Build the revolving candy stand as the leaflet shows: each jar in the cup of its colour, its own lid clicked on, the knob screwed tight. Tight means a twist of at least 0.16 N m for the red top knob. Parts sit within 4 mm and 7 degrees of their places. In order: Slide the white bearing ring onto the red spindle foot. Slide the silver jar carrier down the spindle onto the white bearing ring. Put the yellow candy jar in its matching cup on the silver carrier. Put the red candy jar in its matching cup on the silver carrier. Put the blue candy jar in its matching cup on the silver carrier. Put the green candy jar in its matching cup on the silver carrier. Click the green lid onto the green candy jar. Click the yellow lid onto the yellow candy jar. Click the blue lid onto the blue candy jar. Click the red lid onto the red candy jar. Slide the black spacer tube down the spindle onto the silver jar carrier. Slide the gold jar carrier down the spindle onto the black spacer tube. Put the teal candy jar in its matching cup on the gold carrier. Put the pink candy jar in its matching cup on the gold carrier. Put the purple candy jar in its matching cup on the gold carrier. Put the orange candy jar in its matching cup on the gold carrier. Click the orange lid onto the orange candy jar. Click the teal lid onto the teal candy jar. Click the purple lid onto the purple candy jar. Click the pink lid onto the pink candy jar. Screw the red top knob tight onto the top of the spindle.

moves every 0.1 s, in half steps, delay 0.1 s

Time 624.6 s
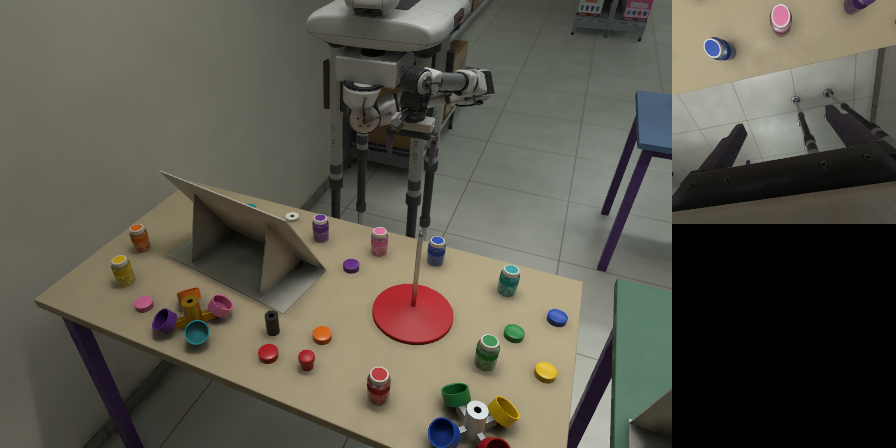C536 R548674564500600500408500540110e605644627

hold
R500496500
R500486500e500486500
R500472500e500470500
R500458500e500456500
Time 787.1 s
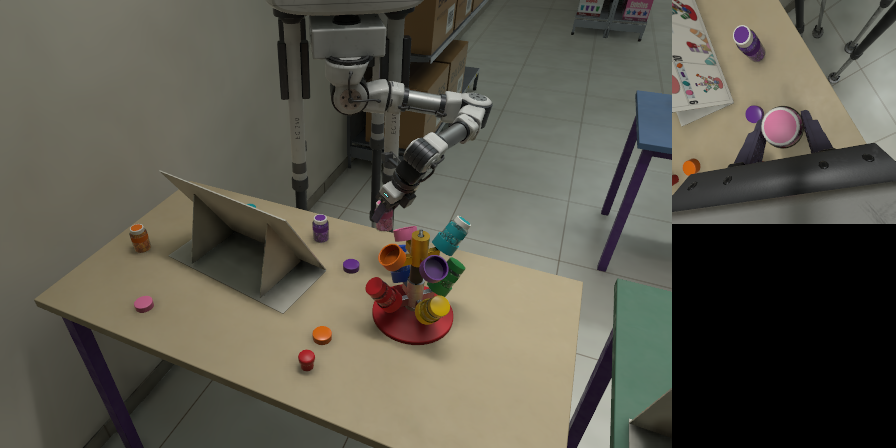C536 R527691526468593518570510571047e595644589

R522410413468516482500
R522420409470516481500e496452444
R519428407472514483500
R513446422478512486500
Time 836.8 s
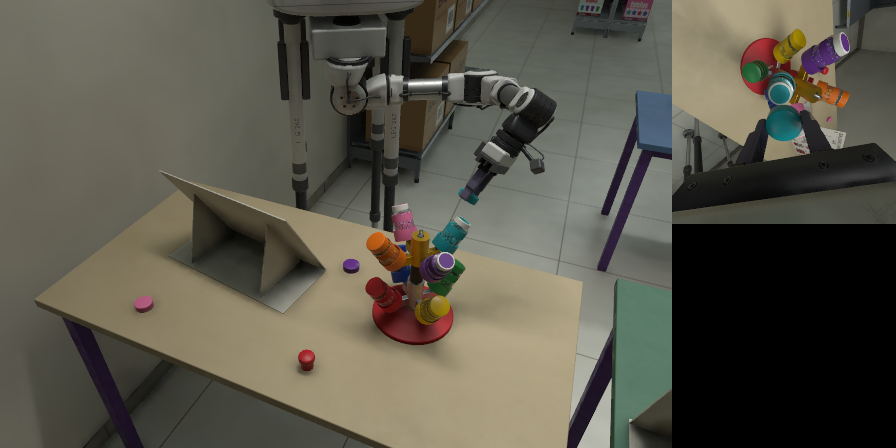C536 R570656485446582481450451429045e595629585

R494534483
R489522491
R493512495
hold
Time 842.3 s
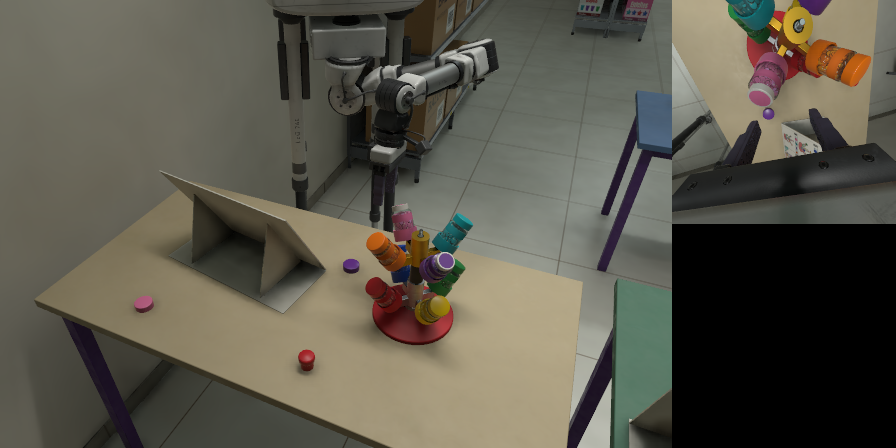C536 R521663497499599487461487409068e586606566

R451606550502480470500e474526412
R459612547502482470500e462532400
R465620542503482471500e449534393
R470624536501482472500e433536389
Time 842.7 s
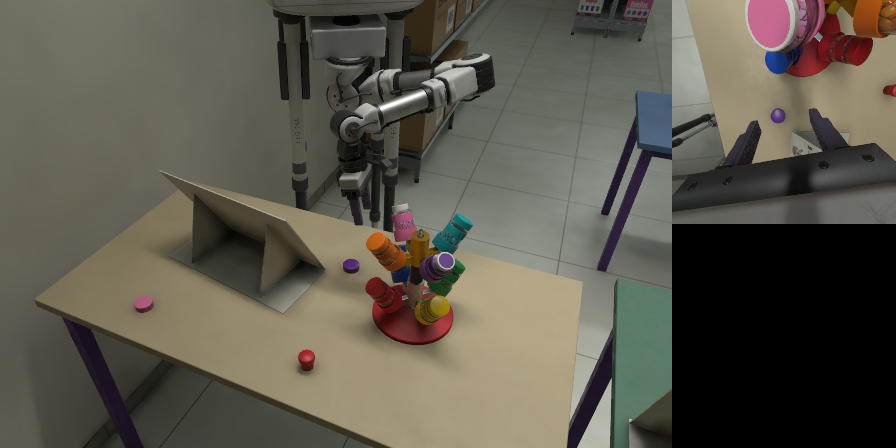C536 R511686508522597490472496404068e578611547

R475624529499484472500
R481620524499486474500e422548400
R490598517498488480500e433542425
R497566508498492486500
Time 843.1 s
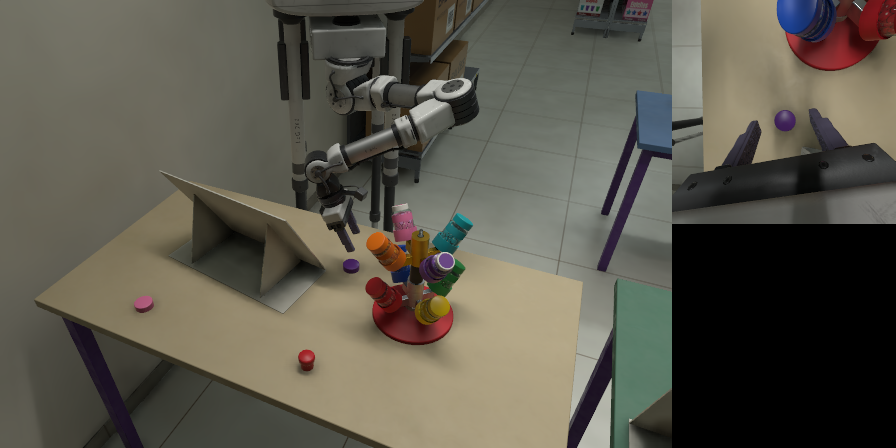C536 R507708513540592492481500402068e566618530

R500538504499494492500
R500524502
R500514500
hold
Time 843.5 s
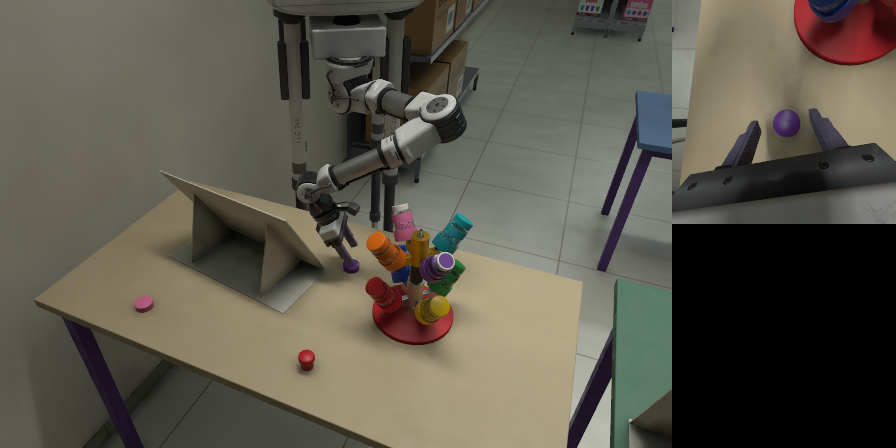C536 R507718514547588494486500401068e559624524

R500500500
hold
hold
hold
R500520500
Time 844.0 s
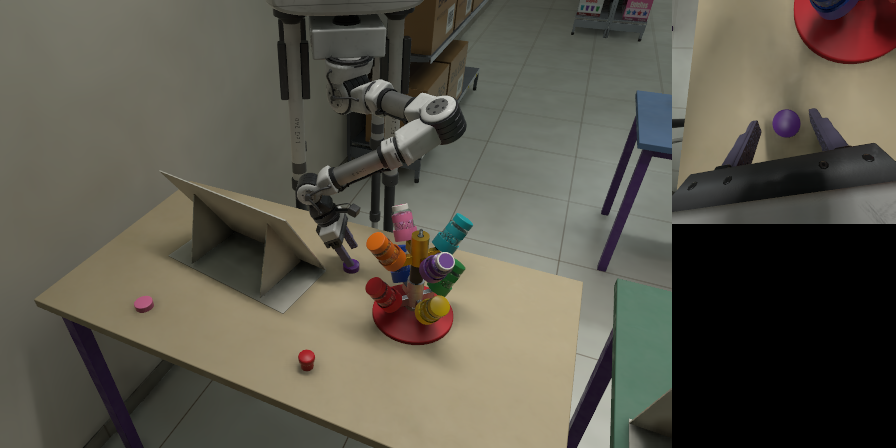C536 R507719514546588494486500401068e559624524

R502540502
R502546502
R502536502
R500524500
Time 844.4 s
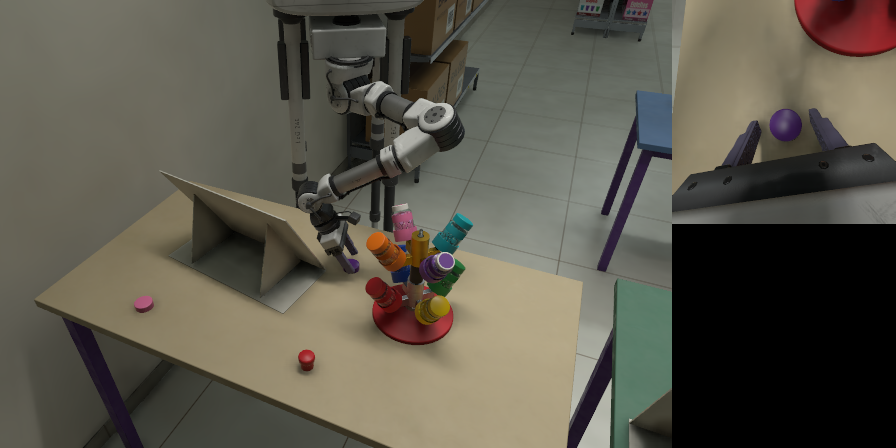C536 R507726514546588494486500401068e558628523

R498516498
hold
hold
hold
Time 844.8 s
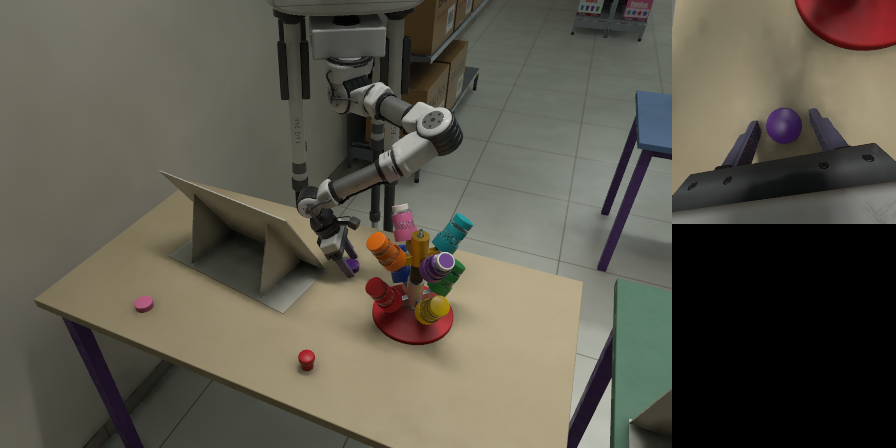C536 R507729514546588494486500401068e558631522

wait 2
R500500500500500500460
R500500500500500500460
R500500500500500500460
R500500500500500500460
R500500500500500500460
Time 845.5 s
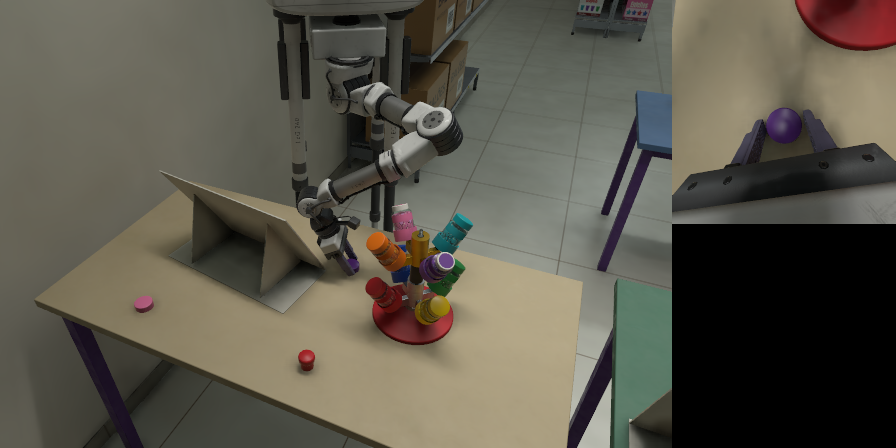C536 R507729514546588494486500401045e558631522

R500500500500500500490
R500488500500502500490
R500466500500502500490
R502434496504504502500
